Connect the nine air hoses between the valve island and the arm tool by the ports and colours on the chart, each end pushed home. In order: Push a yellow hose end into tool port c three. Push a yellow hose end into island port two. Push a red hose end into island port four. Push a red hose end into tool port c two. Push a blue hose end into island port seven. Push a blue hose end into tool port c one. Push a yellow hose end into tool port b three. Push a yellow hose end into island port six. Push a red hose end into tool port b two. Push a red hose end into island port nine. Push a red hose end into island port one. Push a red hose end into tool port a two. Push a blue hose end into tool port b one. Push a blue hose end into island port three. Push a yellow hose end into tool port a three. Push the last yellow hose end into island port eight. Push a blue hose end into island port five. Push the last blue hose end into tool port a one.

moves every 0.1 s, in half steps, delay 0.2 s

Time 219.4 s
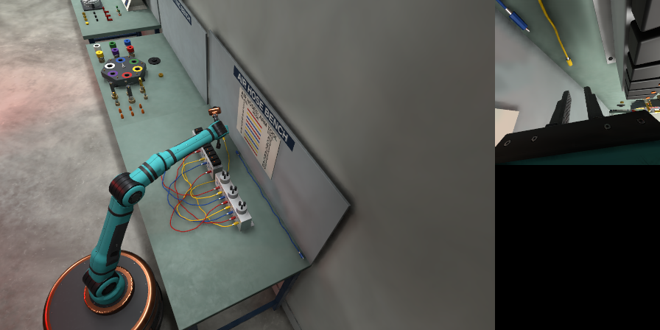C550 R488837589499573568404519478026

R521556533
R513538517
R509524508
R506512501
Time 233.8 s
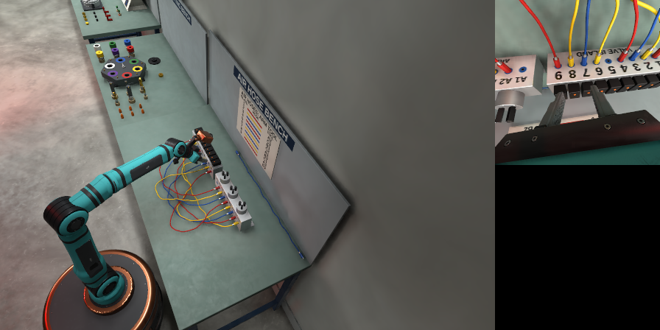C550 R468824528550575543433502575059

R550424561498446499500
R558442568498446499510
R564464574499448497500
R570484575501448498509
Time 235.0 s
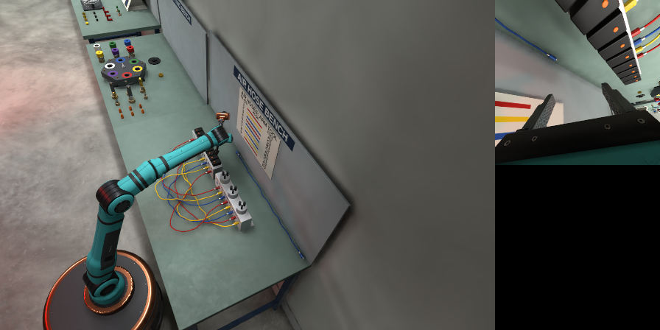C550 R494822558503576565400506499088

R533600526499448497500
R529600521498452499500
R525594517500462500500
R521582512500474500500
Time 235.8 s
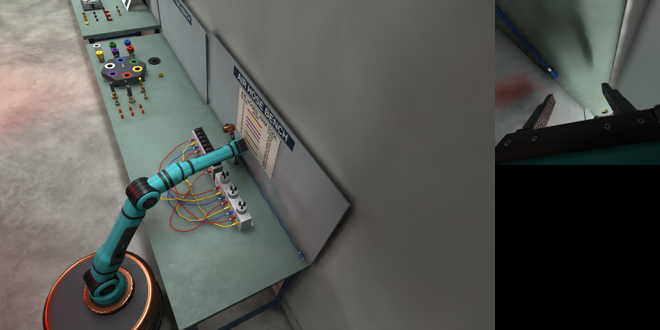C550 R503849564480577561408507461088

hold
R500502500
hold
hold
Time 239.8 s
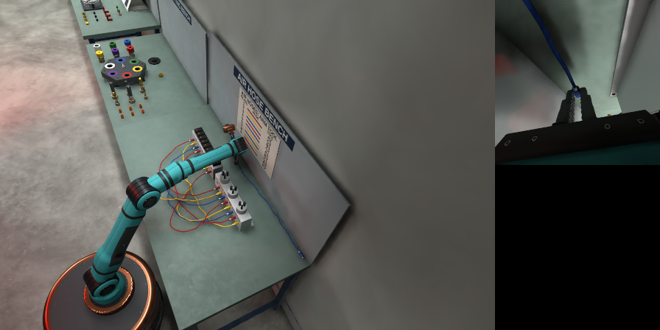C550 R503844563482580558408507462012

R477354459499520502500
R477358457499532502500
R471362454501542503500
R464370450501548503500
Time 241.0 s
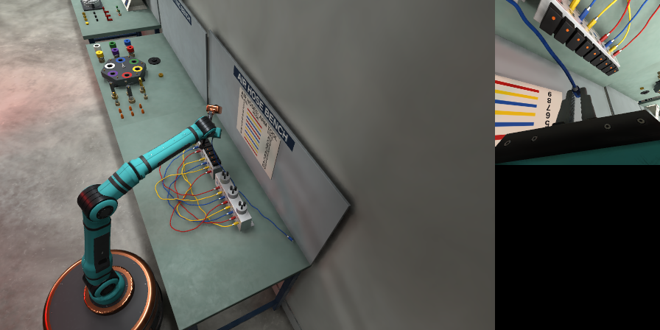C550 R475799541517580558403504523012

R372552470499552502500
R376562475500552500500
R384576484502552501500
R396588493502550501500
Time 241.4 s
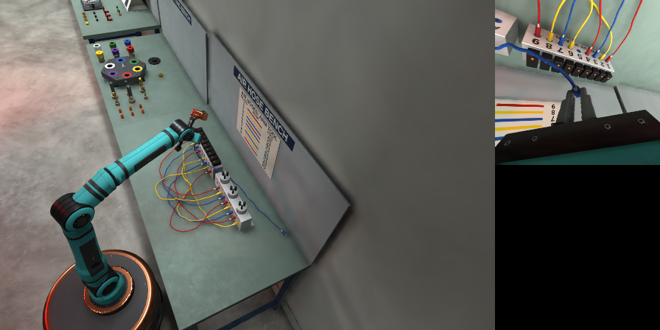C550 R453808536533580550415503552012

R416604505502550504500
R441616514501550503500
R474622524501550503500
R504620533502550501500
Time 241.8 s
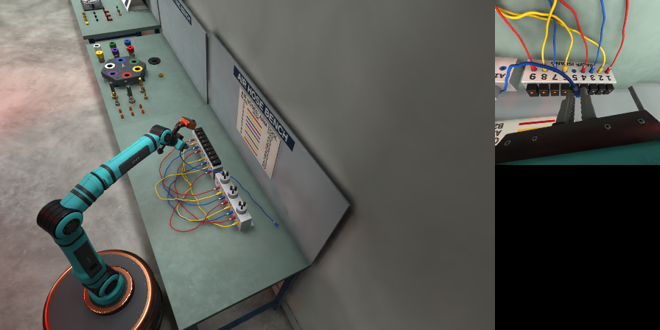C550 R441821537543580542429501571012

R530606536502544501500
R545590535502536501500
R550570529502526501500
R551556524
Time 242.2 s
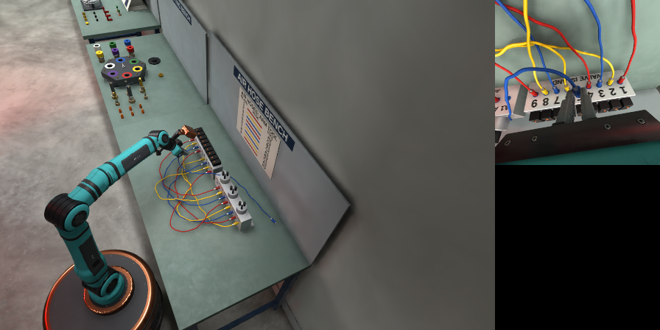C550 R444841543552580530450500587012

R545544521
R539534520
R532526516501502498500
R526518510
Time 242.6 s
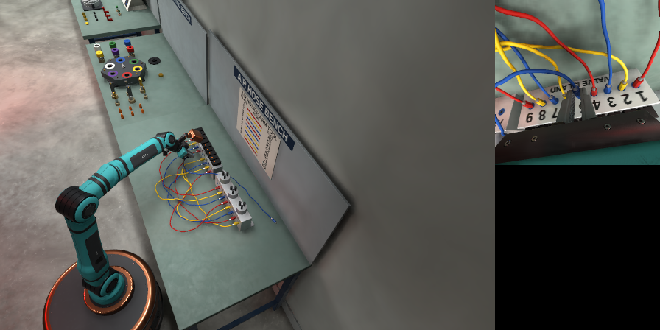C550 R451848547553580528454500589012

R518510506
R512504503
hold
hold
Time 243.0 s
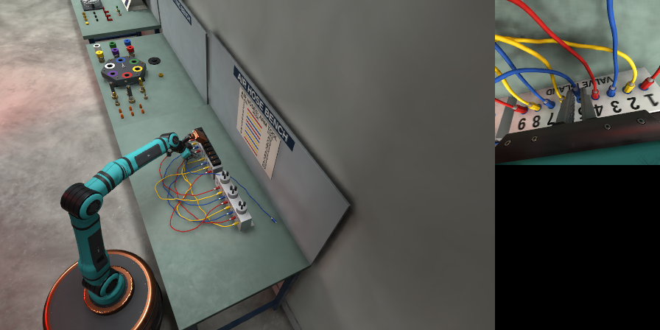C550 R454850548554580527455500589012

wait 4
R501498498
R504498500
R508496502
R510496503501500498500
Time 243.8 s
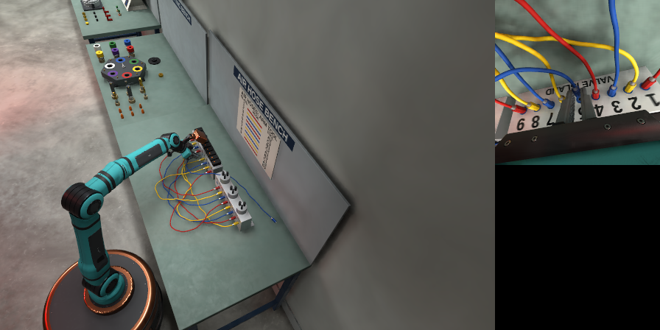C550 R455850549554580527455500589012

R511496504
R511496504
R512496503
R512496503
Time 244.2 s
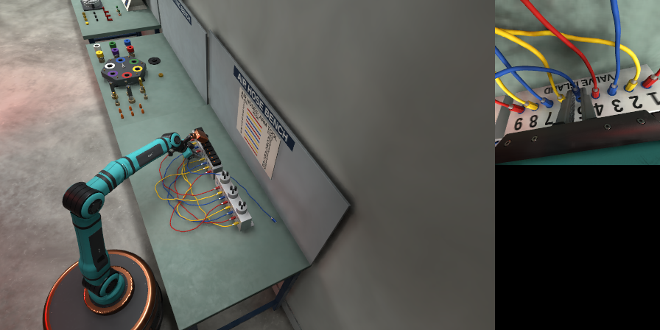C550 R457850550554579528455500589012

R512496503
R513496505
R513496505
R511496504
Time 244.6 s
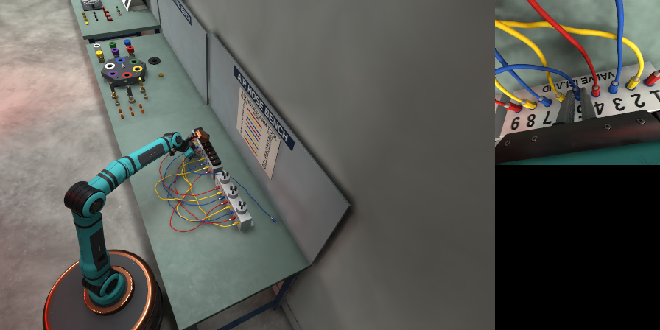C550 R458850550554579528455500589012

R511496504
R514496504
R516496505
R516496505
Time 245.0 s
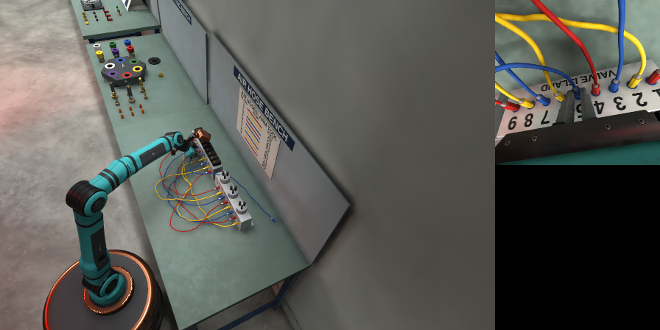C550 R460850551554580527455500589012

R516496505
R514496504
R516496505
R499496497501500498500
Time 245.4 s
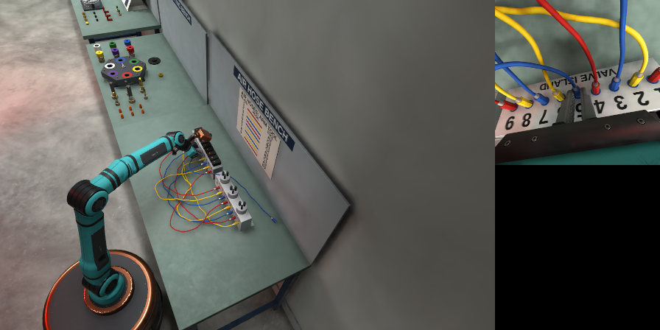C550 R461850551553580527455500589012

hold
hold
hold
hold
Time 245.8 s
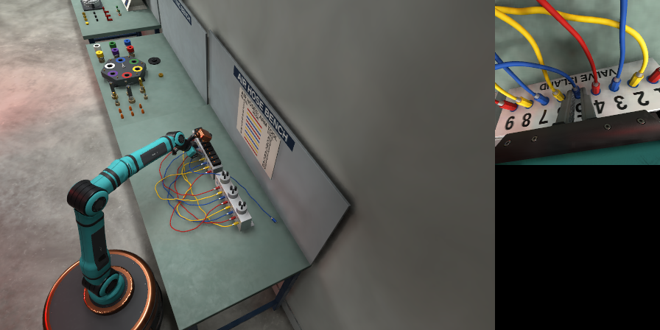C550 R461850551554580527455500589012

hold
R500496496501500498500
hold
R499496495
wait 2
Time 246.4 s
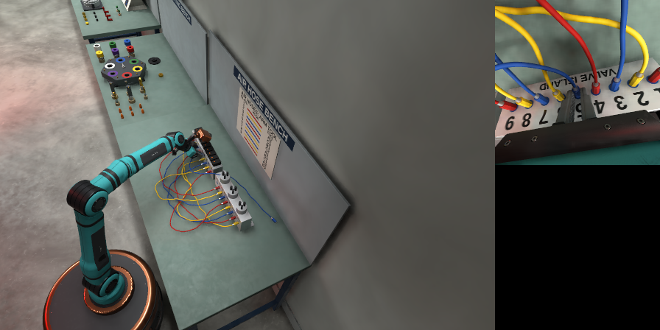C550 R461850551554579528455500589012

R498496496500500500515
R498496496500500500509
hold
hold
R498488496
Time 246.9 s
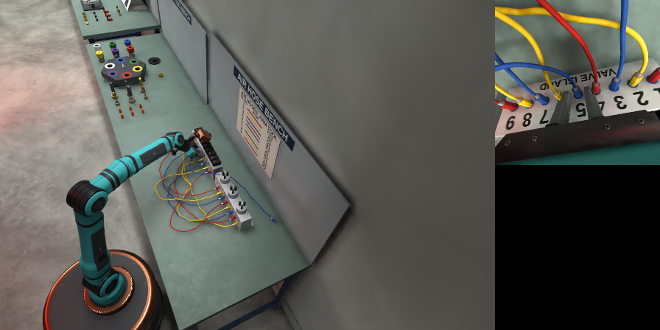C550 R460850551554579528455500589021

R491470492
R486442485500502500504
R484412475500504500500
R495392460500510500508
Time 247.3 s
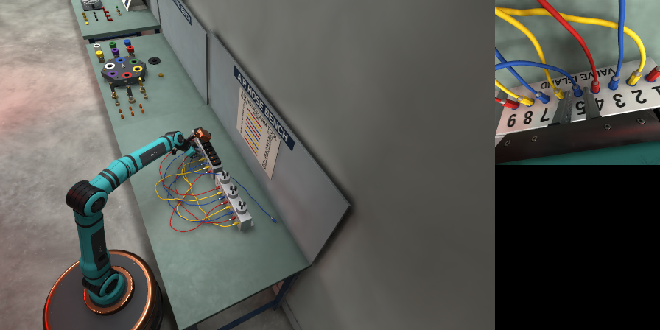C550 R459847551554579528455500589025

R513380445500518500500
R536382429502528501508
R558390416502534501500
R574406404499538502509
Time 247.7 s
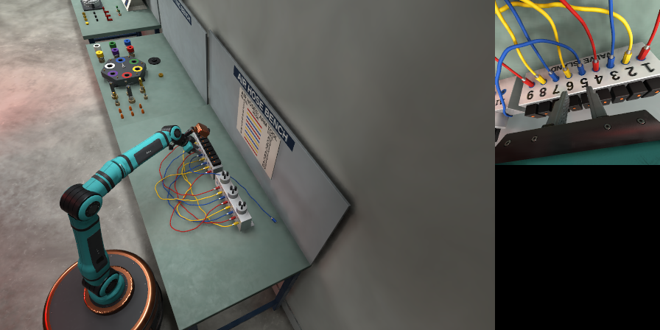C550 R460830544556579523462500592041

R583422396499540502500
R591436391499540502508
R594446388500540500500
R600454387498540499508
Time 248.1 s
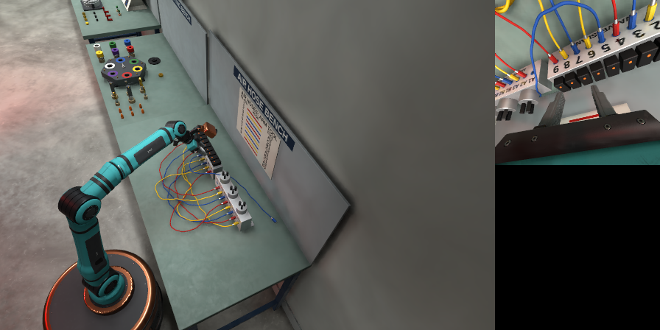C550 R472817529559580512481499598058

R603462386498542499500
R604470384497542501508
R606476383499542502500
R608482384499540502508
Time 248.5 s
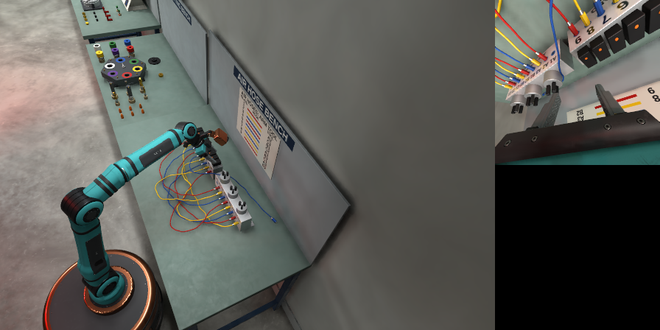C550 R488811512559580499503499600074

R608488384500540500500
R607494386498540499509
R607500386498540499500
R607508386498540499500
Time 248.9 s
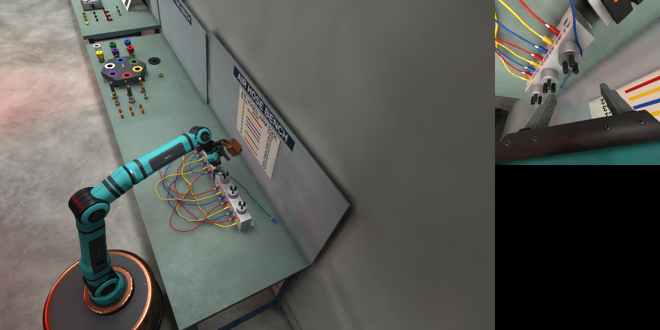C550 R504809495557581487524499597091

R609512387500540500500
R608520389500540500500
R607526393500540500500
R606534395499540502504
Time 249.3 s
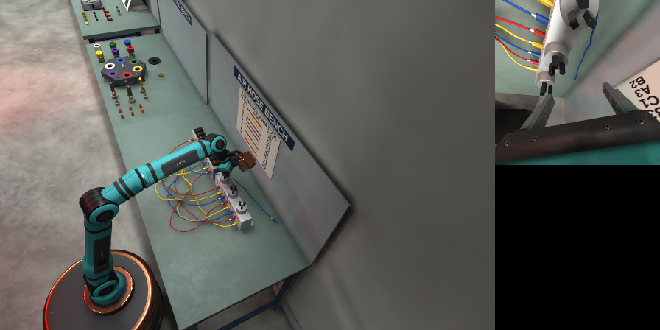C550 R523811476552581474546499589091

R604542399499540502500
R604552403500540500497
R601562408498540499500
R596576417498538499500
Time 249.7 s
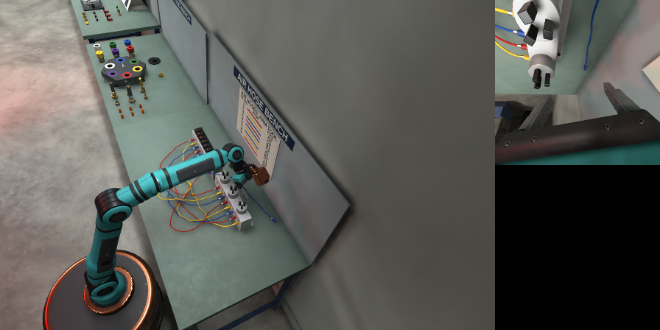C550 R538817462545582465562499579093

R589592426497538501500
R578604441500534500500
R565612459500530500500
R549606475500522500500
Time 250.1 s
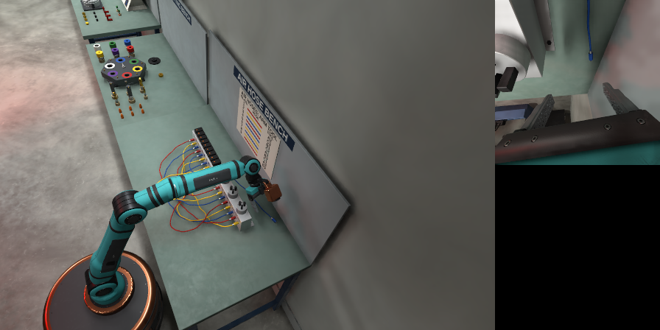C550 R552830450537582456577500564092

R534594489500514500500
R520572498498508499500
R511550502
R505530503
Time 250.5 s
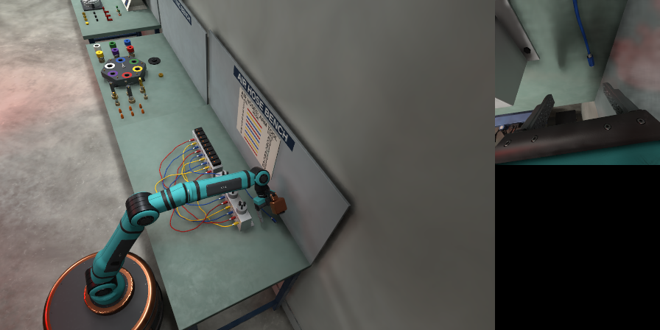C550 R560846447532582453583500556092

R503518502
R501510503
hold
hold
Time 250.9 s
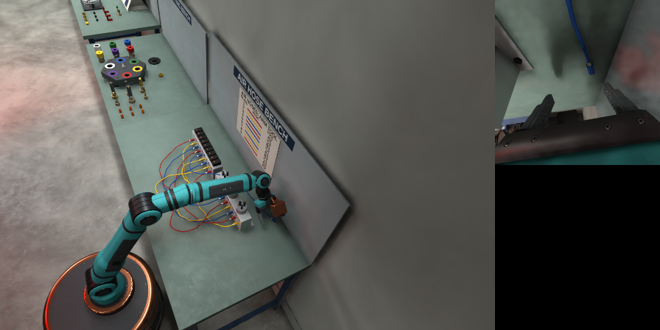C550 R561850447532582452583500556092

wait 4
R496494502
hold
hold
hold
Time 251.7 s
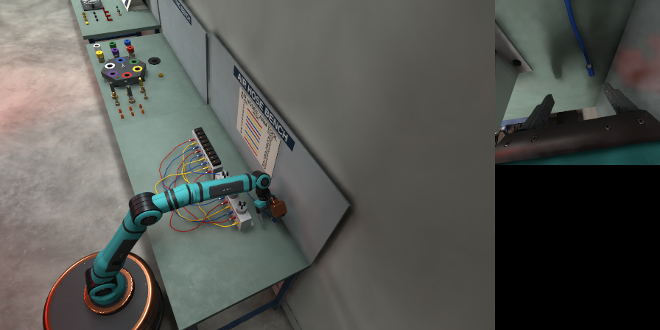C550 R561851448532582452583500556092

hold
R496512502
R495528504
R497540505500502500500
R498542503
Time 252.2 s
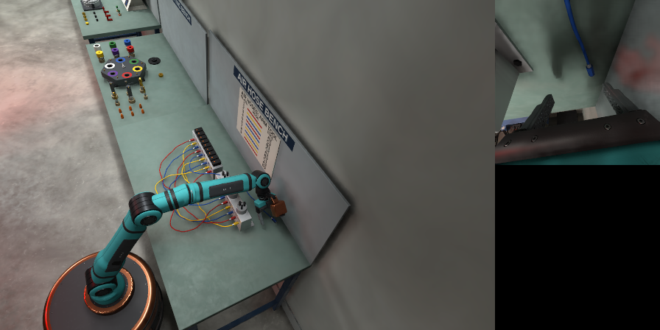C550 R560851448532582452583500556092

R497536501
R497528501
R497518501
hold
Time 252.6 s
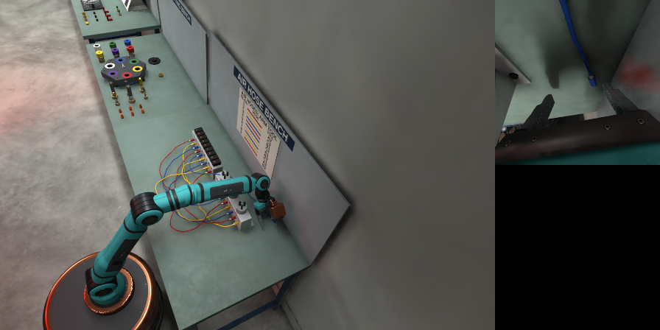C550 R560858448532582452584500555092

hold
R497498501500500500460
R497496501500500500460
R497496501500500500460
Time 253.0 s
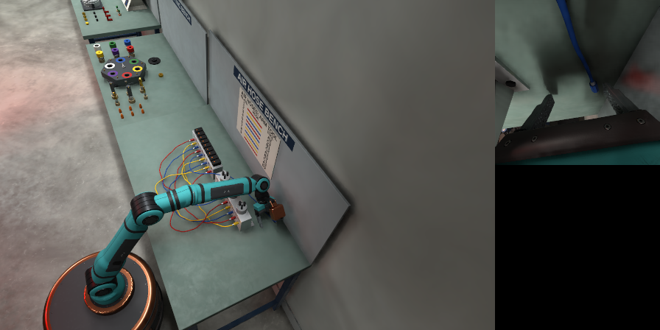C550 R560860448532582452583500555092

R497496501500500500460
R497496501500500500472
hold
hold
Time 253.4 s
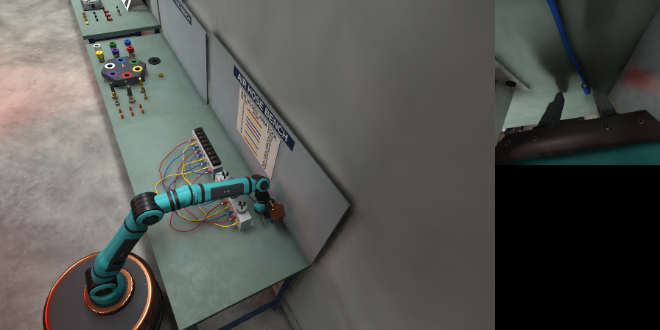C550 R560860449532582452583500555033

hold
R498498499
R498500499
R498504499
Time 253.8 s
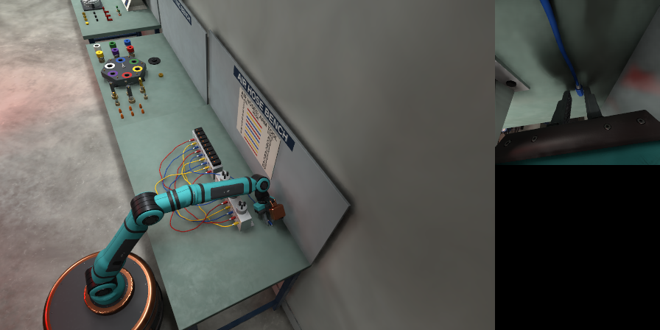C550 R560860449531582452583500555024

R497504501
R497504501
hold
R497500501501500498476
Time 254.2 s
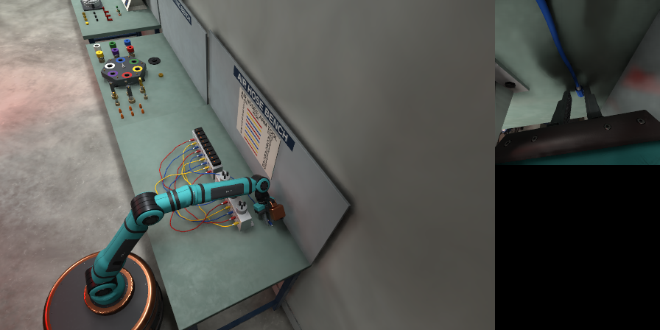C550 R560861449531582452583500555024

hold
hold
R498496499500500500500
R498494499
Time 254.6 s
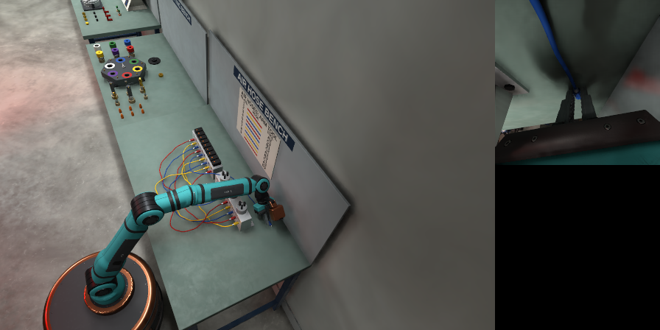C550 R560861449532582452583499555013

R496480500
R493458500
R488428505
R483402509
R481384517
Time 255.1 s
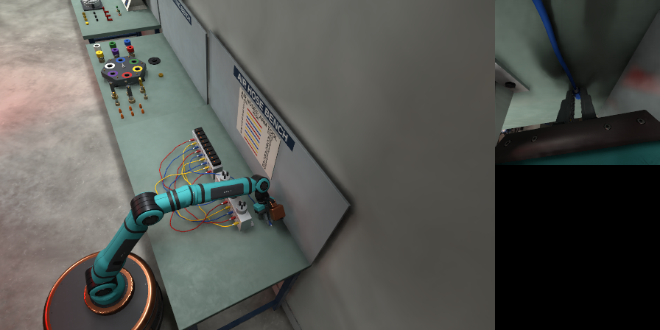C550 R560857449532582452584500555013

R478378522
R480392523
R482414520
R486444513
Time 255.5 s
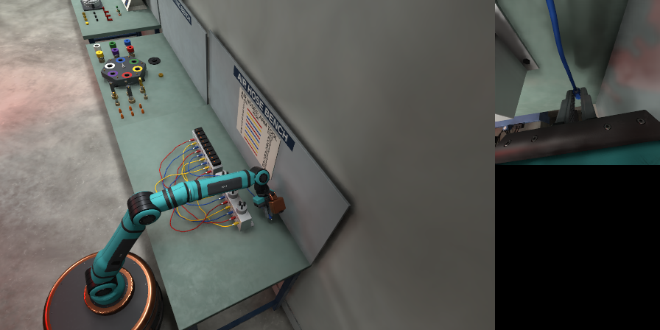C550 R558842451532582453583500555013

hold
hold
hold
hold
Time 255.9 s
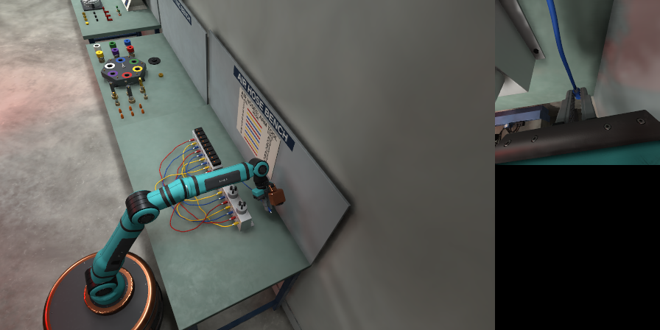C550 R556833453532582452583500555013

R492470509
R485444519
R475408532500496500500
R465386540498494499500
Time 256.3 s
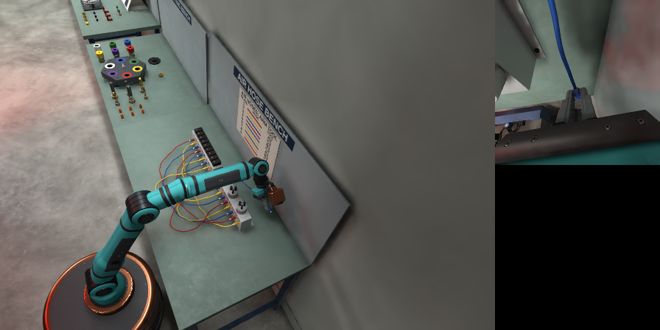C550 R555830454532582452583500555013

R459370548497490498500
R453364554494486494500
R451362557491482492500
R448360558487480490500
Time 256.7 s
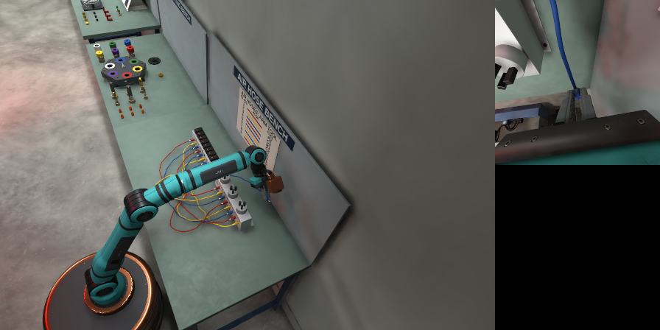C550 R549810462535581453580500560013

R445362560486478488500
R442364561485478487500
R438366564486478485500
R435366564486476485500
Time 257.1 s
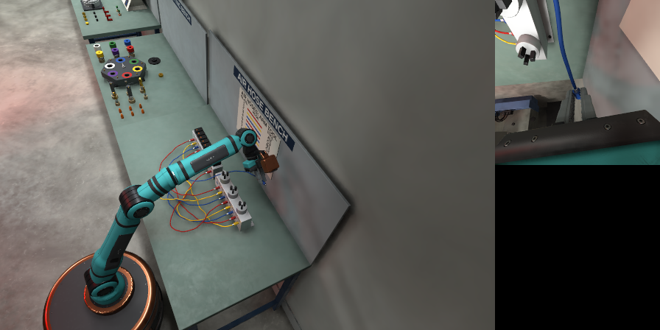C550 R542791470544576452574500567013

R432368562486476485500
R428370560487476483500
R424372560487478483500
R419376560487478483500
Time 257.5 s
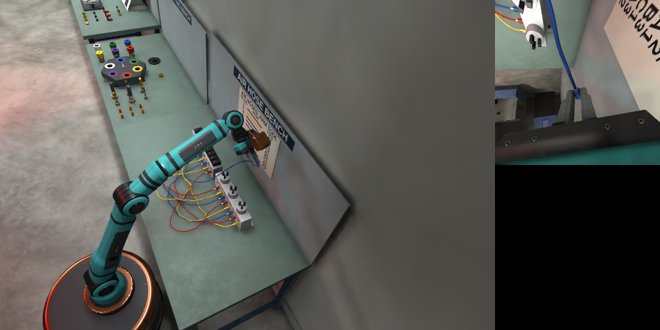C550 R532771480556568453565500576013

R414378557488478484500
R407378553490476485500
R401382547492476486500
R396388540495476488500
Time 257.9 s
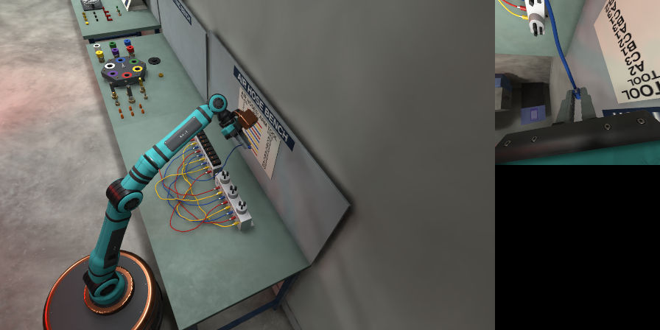C550 R519752489567559456555500584013

R388396530496476491500
R379406518497476494500
R369420503499476495500
R362438487499478497500
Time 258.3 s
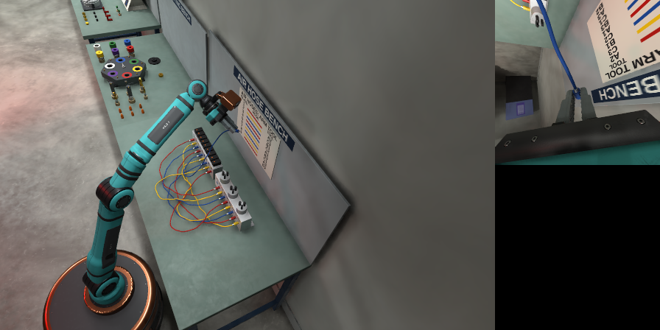C550 R503736495576554463544500590013

R357462471501478498500
R354484460500478500500
R358508451500476500500
R361530445500476500500
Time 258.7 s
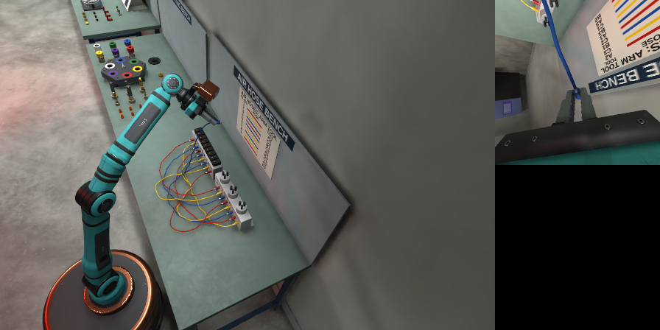C550 R481728493581552472533500595013

R369552443502476501500
R375572444502478501500
R385590448501478505500
R394606451502476508500
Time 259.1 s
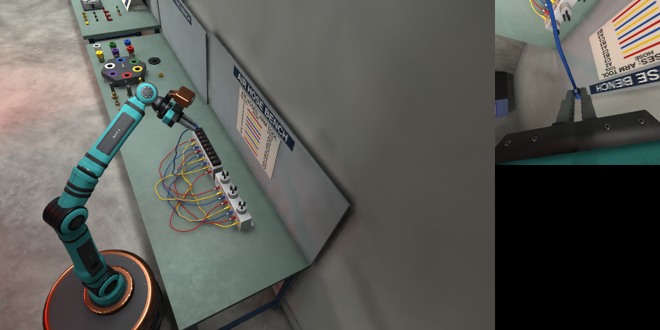C550 R460734485584551482521500598013

R405618457502476513500
R412628461503476515500
R420636466501476519500
R429642471501476522500
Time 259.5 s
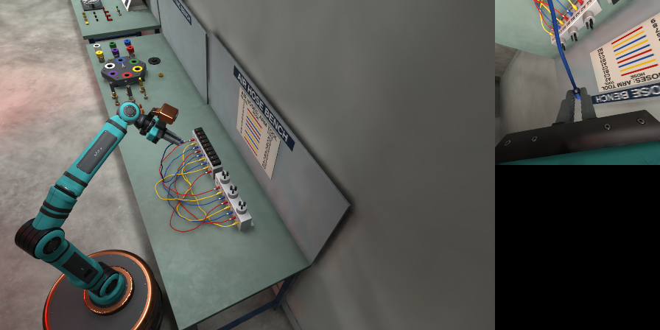C550 R445752478583555493508500600013

R440646477500476523500
R448650482500476523500
R460654486499476522500
R471656490499476522500
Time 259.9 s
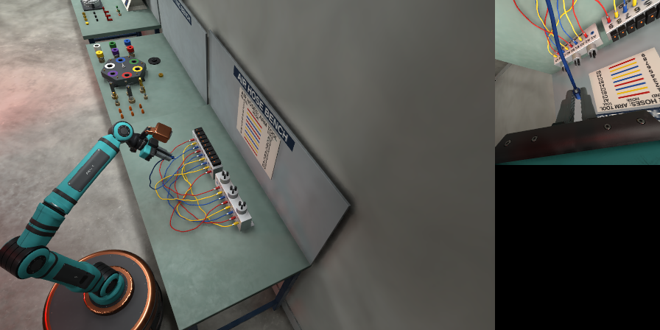C550 R435774474577564503495500600013

R487656499499476522500
R502654508498476520500
R522650517498476515500
R542644524498476511500
